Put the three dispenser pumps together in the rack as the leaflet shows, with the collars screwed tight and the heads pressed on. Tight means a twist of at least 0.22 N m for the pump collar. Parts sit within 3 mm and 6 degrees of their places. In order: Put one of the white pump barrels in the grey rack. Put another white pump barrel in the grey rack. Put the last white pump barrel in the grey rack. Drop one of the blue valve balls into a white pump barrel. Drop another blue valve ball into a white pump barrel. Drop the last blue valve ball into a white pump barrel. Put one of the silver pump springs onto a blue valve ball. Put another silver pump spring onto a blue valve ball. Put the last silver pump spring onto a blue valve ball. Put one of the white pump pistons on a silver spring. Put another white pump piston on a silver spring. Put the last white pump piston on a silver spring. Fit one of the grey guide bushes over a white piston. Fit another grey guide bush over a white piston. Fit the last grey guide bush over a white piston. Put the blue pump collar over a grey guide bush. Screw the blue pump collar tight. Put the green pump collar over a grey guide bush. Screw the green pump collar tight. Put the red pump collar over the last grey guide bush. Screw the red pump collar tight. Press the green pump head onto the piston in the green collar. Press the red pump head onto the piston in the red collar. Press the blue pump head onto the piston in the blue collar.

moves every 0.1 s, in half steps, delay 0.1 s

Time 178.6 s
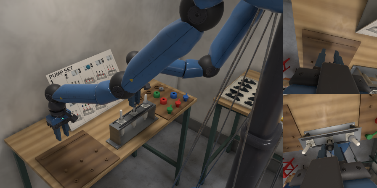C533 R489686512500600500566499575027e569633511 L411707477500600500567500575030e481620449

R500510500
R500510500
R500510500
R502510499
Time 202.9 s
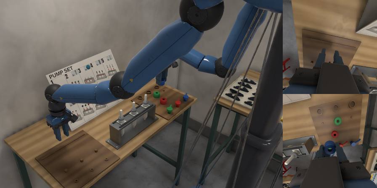C533 R522685561501600501566499575038e589638519 L411707477500600500567500575030e481620449

R438478442
R439476443
R439476443
R439478443
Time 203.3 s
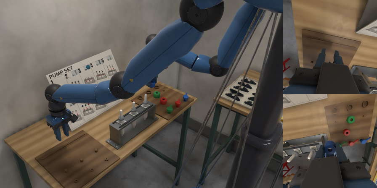C533 R508680548501600501566499575038e581636519 L411707477500600500567500575030e481620449

R439482440
R442486438
R444492434
R446498430
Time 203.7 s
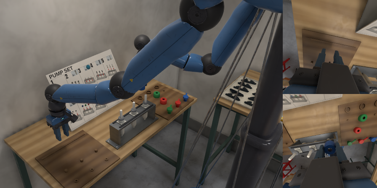C533 R495677535501600501566499575038e571633517 L411707477500600500567500575030e481620449

R445500429
R446498430
R448496432
R449498431
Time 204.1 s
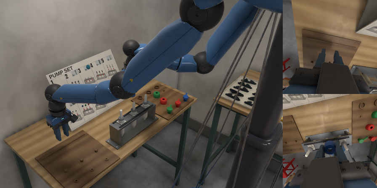C533 R483677519501600501566499575038e562629513 L411707477500600500567500575030e481620449

R456498436
R465498442
R480498445
R494498448
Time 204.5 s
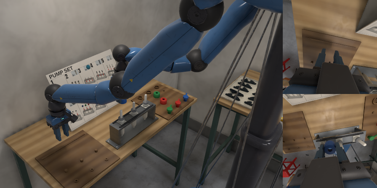C533 R475677506501600501566499575038e555625508 L411707477500600500567500575030e481620449

R501500454
R503502463
R501506474
R501510484
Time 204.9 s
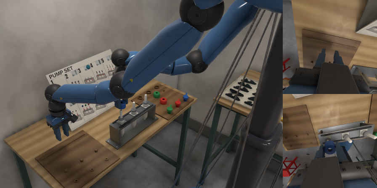C533 R475678497500600501566499575038e555625505 L411707477500600500567500575030e481620449

R500514493
R500518497
R500518500
R500518500
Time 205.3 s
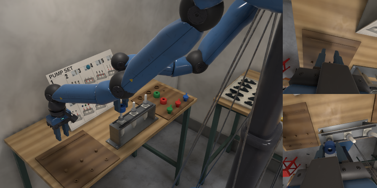C533 R475682496500600500566499575038e555625505 L411707477500600500567500575030e481620449

R500516500
R499512498
hold
R500502500
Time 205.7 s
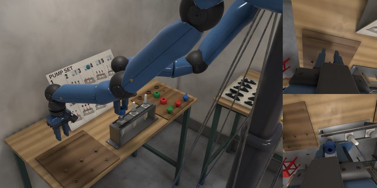C533 R475684496500600500566499575038e555625505 L411707477500600500567500575030e481620449

hold
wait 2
R502500499
R500504497
R500506497
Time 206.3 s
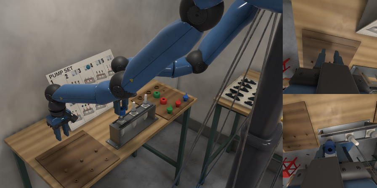C533 R475685496500600500566500575038e555625505 L411707477500600500567500575030e481620449

R502508499
R502510499
R500510500
R500510500
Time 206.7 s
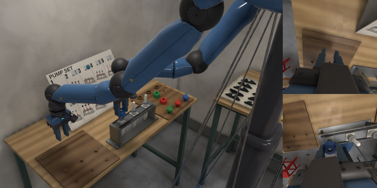C533 R475687496500600500566499575038e555625504 L411707477500600500567500575030e481620449

R500510500
R500510500
R500510500
R500510500
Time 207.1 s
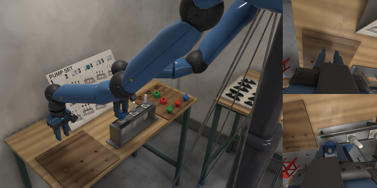C533 R475689496501600500566499575038e554625504 L411707477500600500567500575030e481620449

R500508500
R500508500
R500510500
R500510500
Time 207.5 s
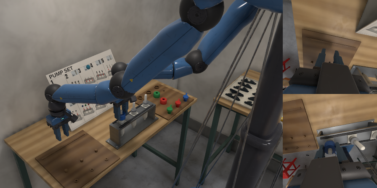C533 R475692496500600500566499575038e554625504 L411707477500600500567500575030e481620449

R500510500
R500510500
R502508499
R500508497
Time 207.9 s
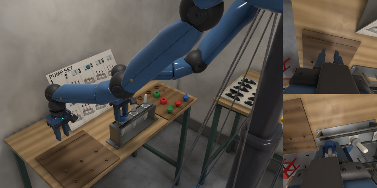C533 R475694496501600500566499575038e554624504 L411707477500600500567500575030e481620449

R500500500
hold
hold
hold
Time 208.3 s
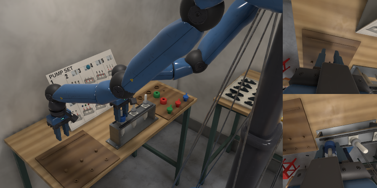C533 R475694496500600500566499575038e554624505 L411707477500600500567500575030e481620449

hold
hold
R500500497500500500506
hold
hold
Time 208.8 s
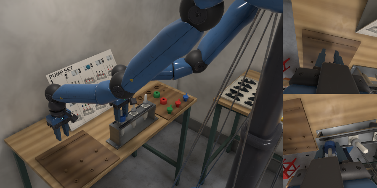C533 R475694496500600501566499575038e554624504 L411707477500600500567500575030e481620449

hold
hold
hold
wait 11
R502500499498504501500
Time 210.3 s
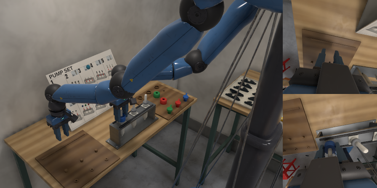C533 R475694496500600501566499575038e554624504 L411707477500600500567500575030e481620449

R502500499498514501500
R500500500500524500500
R499500498500530500500
R500500497500532500500
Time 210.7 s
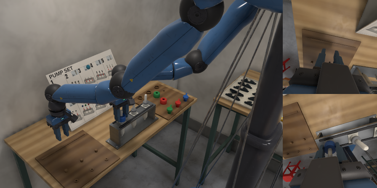C533 R475694496500600501577499564038e554624504 L411707477500600500567500575030e481620449

R500500497500530500500
R502500499500530500500
R502500499498530501500
R502500499497530500500
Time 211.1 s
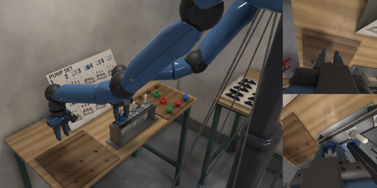C533 R475694496500600501590500544038e554625504 L411707477500600500567500575030e481620449

R500500497499530498500
R500500497500530500500
R500500497500530500500
R500500497500530500500
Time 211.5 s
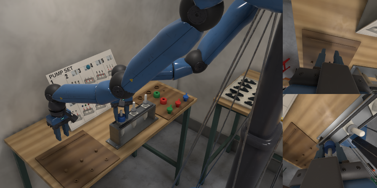C533 R475694496500600500597500522038e554624504 L411707477500600500567500575030e481620449

R500500497500530500500
R502500499498530501500
R502500499498530501500
R500500497499530498500
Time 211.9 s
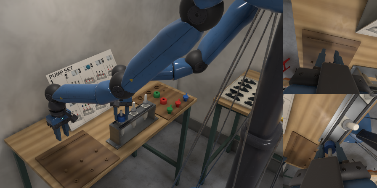C533 R475694496500600500600500499038e554625504 L411707477500600500567500575030e481620449

R500500497499530498500
R500500497500528500500
R500500497500516500500
hold
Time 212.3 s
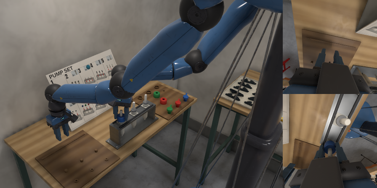C533 R475694496501600500598500481038e554624504 L411707477500600500567500575030e481620449

hold
R502500499498506501500
R502500499498528501500
R500500497500550500500
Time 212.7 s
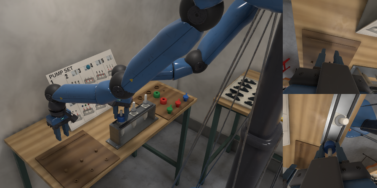C533 R475694496500600500596500471038e554625504 L411707477500600500567500575030e481620449

R500500497500560500500
R500500497500560500500
R500500497497560500500
R500500497497556500500
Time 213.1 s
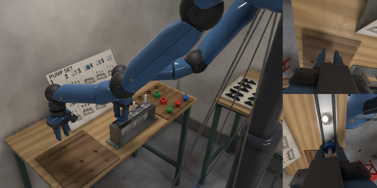C533 R475694496500600500573500432038e554624504 L411707477500600500567500575030e481620449

R500500497500534500500
hold
hold
R500500500500500500520
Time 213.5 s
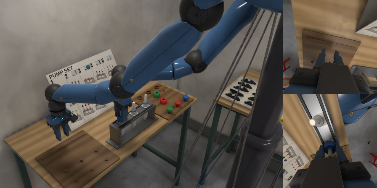C533 R475694496500600500562500421038e554624504 L411707477500600500567500575030e481620449

hold
hold
hold
hold
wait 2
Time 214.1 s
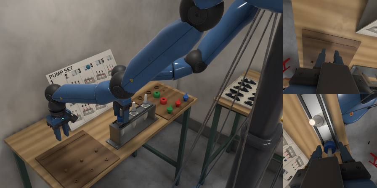C533 R475694496500600500562500422058e554624504 L411707477500600500567500575030e481620449

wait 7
R502498499
hold
hold
R500500500
R500500500500484500500
R500500500500458500500
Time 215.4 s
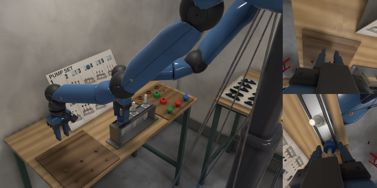C533 R475694496500600500566500425058e554624504 L411707477500600500567500575030e481620449

R500500500500444500500
R500500500500440500500
R500498500500440500500
R500498500500440500500
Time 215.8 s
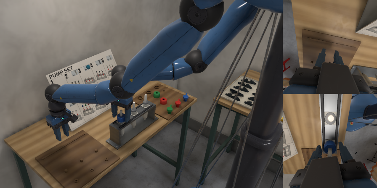C533 R475694496500600500592500460058e554624504 L411707477500600500567500575030e481620449

R500500500500440500500
R500500500500440500500
R500500500500440500500
R501500502500438500500
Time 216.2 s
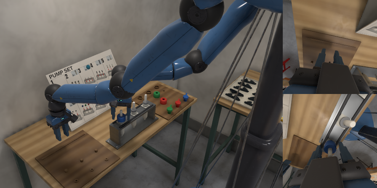C533 R475694496500600500600500506058e554624504 L411707477500600500567500575030e481620449

R501498502500438500500
R500498500500440500500
R502500499500440500500
R502500499500440500500
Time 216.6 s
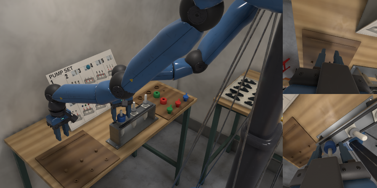C533 R475694496500600500586500550058e554625505 L411707477500600500567500575030e481620449

R502500499500440500500
R500498500500440500500
R500498500500440500500
R500500500500440500500
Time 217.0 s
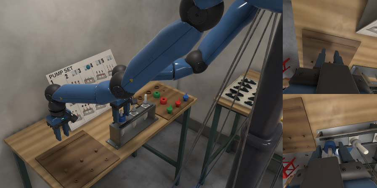C533 R475694496500600500555500584058e554625505 L411707477500600500567500575030e481620449

R500500500500440500500
R500498500500440500500
R500498500500440500500
R500500500500440500500
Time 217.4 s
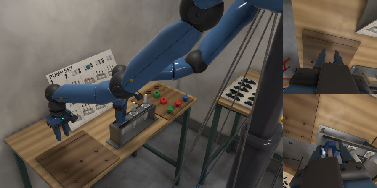C533 R475694496500600500512500599058e554625505 L411707477500600500567500575030e481620449

R500500500500440500500
R500500500500440500500
R502500499500440500500
R502500499500438500500
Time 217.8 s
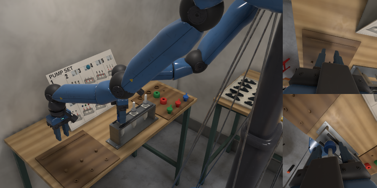C533 R475694496500600500466500594058e554625505 L411707477500600500567500575030e481620449

R502498499500440500500
R500498500500456500500
R500500500500480500500
R500500500
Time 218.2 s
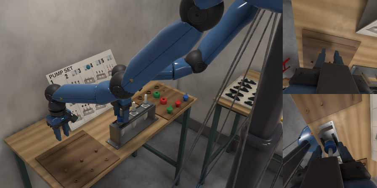C533 R475694496500600499438500578058e554624505 L411707477500600500567500575030e481620449

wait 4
R500500500500500500496
hold
hold
hold
R500498500500500500496
hold
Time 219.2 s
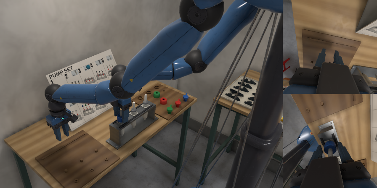C533 R475694496500600499438500578051e554624505 L411707477500600500567500575030e481620449

R500500500500500500496
hold
R502500499500500500496
hold
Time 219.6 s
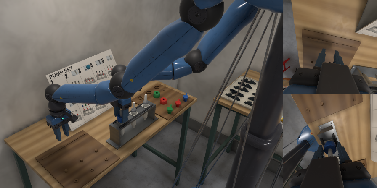C533 R475694496500600499438500578043e554624505 L411707477500600500567500575030e481620449

R501498502500500500496
hold
R500500500500500500496
hold
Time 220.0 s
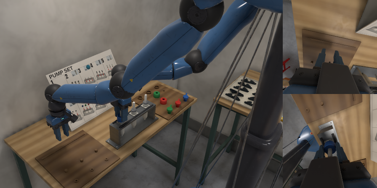C533 R475694496500600499438500578038e554624505 L411707477500600500567500575030e481620449

R502500499500500500496
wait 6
R500500500
hold
hold
hold
hold
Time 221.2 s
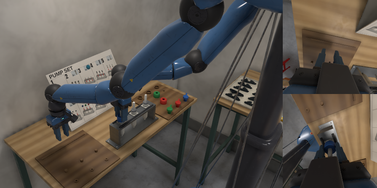C533 R475694496500600499438500578038e554624505 L411707477500600500567500575030e481620449

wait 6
R500500500500508500500
R500500500500536500500
R502500499500564500500
R502500499500576500500
